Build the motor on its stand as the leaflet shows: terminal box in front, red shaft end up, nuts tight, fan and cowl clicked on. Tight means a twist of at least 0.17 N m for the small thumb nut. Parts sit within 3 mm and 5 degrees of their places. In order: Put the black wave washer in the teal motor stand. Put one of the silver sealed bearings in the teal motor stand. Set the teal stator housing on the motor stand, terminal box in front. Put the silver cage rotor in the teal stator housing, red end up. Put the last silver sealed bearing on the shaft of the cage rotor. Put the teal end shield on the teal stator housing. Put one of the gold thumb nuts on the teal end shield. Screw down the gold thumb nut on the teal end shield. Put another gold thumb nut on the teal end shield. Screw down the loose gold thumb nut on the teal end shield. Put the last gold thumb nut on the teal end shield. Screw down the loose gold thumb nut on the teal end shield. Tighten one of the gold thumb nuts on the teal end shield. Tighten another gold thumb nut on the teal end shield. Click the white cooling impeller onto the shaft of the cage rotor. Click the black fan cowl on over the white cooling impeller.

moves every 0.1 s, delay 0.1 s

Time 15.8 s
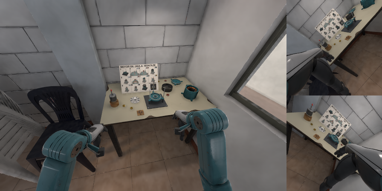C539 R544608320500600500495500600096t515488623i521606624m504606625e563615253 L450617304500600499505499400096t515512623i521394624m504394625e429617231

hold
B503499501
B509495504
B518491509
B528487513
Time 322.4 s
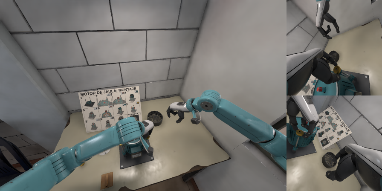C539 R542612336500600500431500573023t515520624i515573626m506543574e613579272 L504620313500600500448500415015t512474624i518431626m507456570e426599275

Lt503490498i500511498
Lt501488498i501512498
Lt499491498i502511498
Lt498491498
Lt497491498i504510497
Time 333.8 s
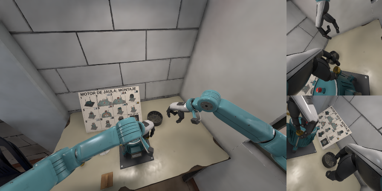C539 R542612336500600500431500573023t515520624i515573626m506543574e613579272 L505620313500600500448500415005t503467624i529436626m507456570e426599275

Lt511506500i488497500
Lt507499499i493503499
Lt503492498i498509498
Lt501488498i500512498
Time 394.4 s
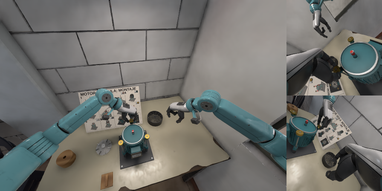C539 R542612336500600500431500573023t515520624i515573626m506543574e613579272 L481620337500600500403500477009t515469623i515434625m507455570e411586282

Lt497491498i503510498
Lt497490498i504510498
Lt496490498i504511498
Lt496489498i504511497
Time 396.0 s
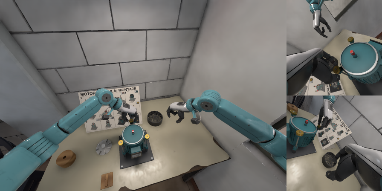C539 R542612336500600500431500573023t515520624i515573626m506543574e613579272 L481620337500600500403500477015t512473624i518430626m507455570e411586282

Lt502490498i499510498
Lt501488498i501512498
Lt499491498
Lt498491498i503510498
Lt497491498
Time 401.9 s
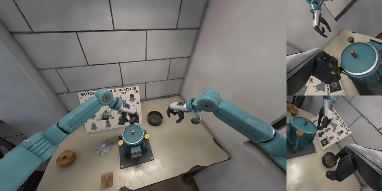C539 R542612336500600500431500573023t515520624i515573626m506543574e613579272 L481620337500600500403500477015t513473624i517430626m507455570e411586282

Lt501488498i500512498
Lt498490498i501511498
Li503510498
Lt498491498i504510498
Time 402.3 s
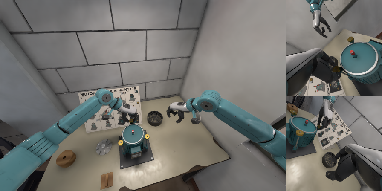C539 R542612336500600500431500573023t515520624i515573626m506543574e613579272 L481620337500600500403500477009t514469624i515434625m507455570e411586282

Lt497490498i505511498
Lt496489498i504511498
Lt496488498i504512497
Lt497487498i503512497
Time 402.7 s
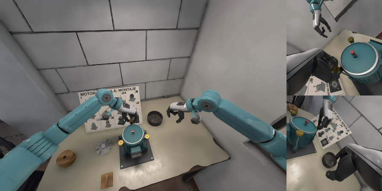C539 R542612336500600500431500573023t515520624i515573626m506543574e613579272 L481620337500600500403500476008t509468624i521435626m507455570e411586282

Lt498487498i502513497
Lt500488498
Lt497499500i503502500
Lt495502500i504499500
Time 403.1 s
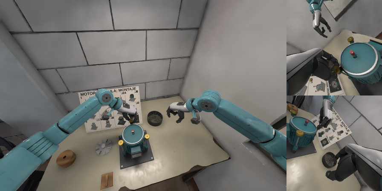C539 R542612336500600500431500573023t515520624i515573626m506543574e613579272 L481620337500600500403500477001t502463624i527439626m507455570e411586282

Lt496503500i504498500
Lt500505500i499495500
Lt508507500i493493500
Lt513508500i487493500
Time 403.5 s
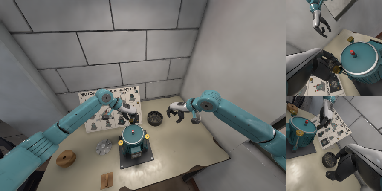C539 R542612336500600500431500573023t515520624i515573626m506543574e613579272 L481620337500600500403500477007t500467624i529435626m507455570e411586282

Lt514506500i487495500
Lt509500499i492501499
Lt505493499i497507499
Lt502488498i500512498
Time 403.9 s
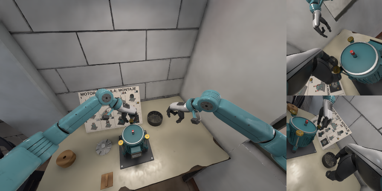C539 R542612336500600500431500573023t515520624i515573626m506543574e613579272 L481620337500600500403500477014t515472624i515431625m507455570e411586282

Lt499489498i501511498
Lt498491498i502510498
Lt498491498i503510498
Lt497490498i504510498
Lt496490498i504511497
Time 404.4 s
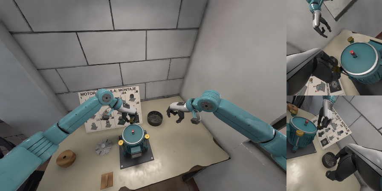C539 R542612336500600500431500573023t515520624i515573626m506543574e613579272 L481620337500600500403500477009t514469624i516434626m507455570e411586282

Lt496489498i505512497
Lt496488498i504512497
Lt497487498i503513497
Lt499487498
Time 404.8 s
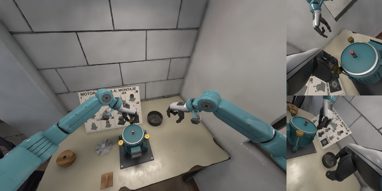C539 R542612336500600500431500573023t515520624i515573626m506543574e613579272 L481620337500600500403500476006t507467624i524436626m507455570e411586282

Lt497498500i503503500
Lt496501500i503500500
Lt495503500i504498500
Lt498504500i501497500
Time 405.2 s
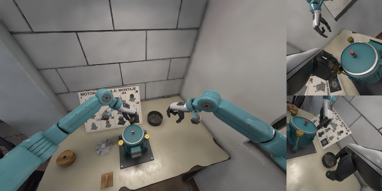C539 R542612336500600500431500573023t515520624i515573626m506543574e613579272 L481620337500600500403500476002t501464624i529438626m507455570e411586282

Lt505506500i496494500
Lt512507500i489493500
Lt515506500i487494500
Lt511503499i490499499
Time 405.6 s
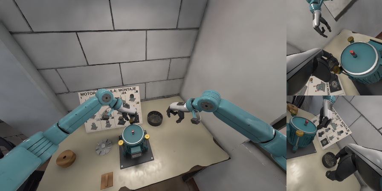C539 R542612336500600500431500573023t515520624i515573626m506543574e613579272 L481620337500600500403500477011t504470624i525432626m507455570e411586282

Lt506496499i495505499
Lt502490498i499510498
Lt501488498i500512498
Lt498491498i501510498
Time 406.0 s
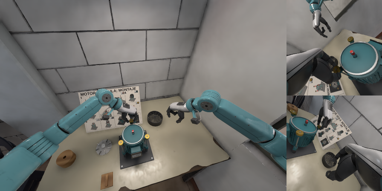C539 R542612336500600500431500573023t515520624i515573626m506543574e613579272 L481620337500600500403500477010t515470623i515433625m507455570e411586282

Lt498491498i503510498
Lt497491498i504510498
Lt497490498i505511498
Lt496489498i504511497
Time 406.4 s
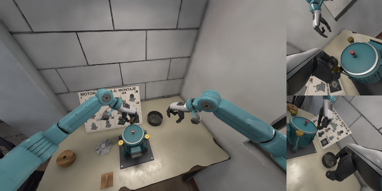C539 R542612336500600500431500573023t515520624i515573626m506543574e613579272 L481620337500600500403500477009t512469624i518434626m507455570e411586282

Lt496488498i504512497
Lt497487498i503512497
Li502512497
Lt500488498i500512497
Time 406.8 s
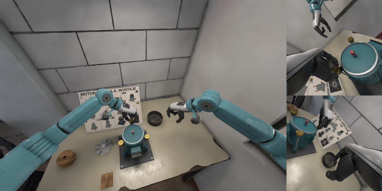C539 R542612336500600500431500573023t515520624i515573626m506543574e613579272 L481620337500600500403500476004t505465624i525437626m507455570e411586282

Lt496499500i503502500
Lt495502500i504499500
Lt496503500i503497500
Lt502506500i498495500
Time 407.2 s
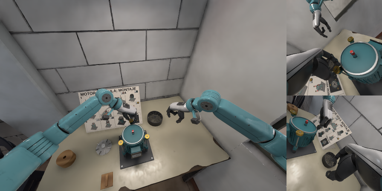C539 R542612336500600500431500573023t515520624i515573626m506543574e613579272 L481620337500600500403500476003t499465624i530438626m507455570e411586282

Lt509508500i492493500
Lt514508500i486493500
Lt513504500i488497500
Lt508499499i493502499
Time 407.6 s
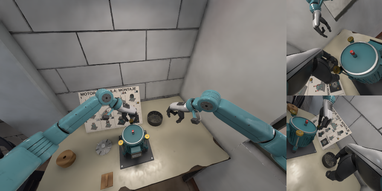C539 R542612336500600500431500573023t515520624i515573626m506543574e613579272 L481620337500600500403500477015t510473624i520430626m507455570e411586282

Lt504492498i498508498
Lt501488498i500512498
Lt499490498i501511498
Lt498491498
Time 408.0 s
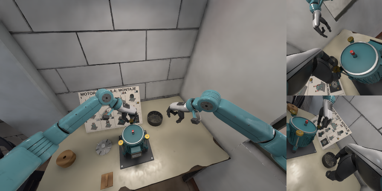C539 R542612336500600500431500573023t515520624i515573626m506543574e613579272 L481620337500600500403500477009t515469623i515434625m507455570e411586282

Lt498491498i503510498
Lt497491498
Lt497490498i504510498
Lt497490498i504510497
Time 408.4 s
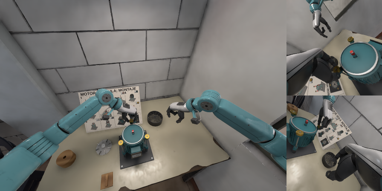C539 R542612336500600500431500573023t515520624i515573626m506543574e613579272 L481620337500600500403500477009t512469624i517434626m507455570e411586282

Lt498489498i504511497
Lt498489498
Li501511497
L500501500t497500500i502501500
